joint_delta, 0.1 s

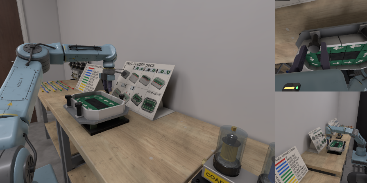R joints -73 54 -83 80 18 110 135, 517 307 120, -1 0 -100, 7 -100 -1, 37. Torso joints 380. Base. Camera 124 -381 315, 64 73 -26, 75 -66 2

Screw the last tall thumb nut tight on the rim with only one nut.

R527455591478464442310500
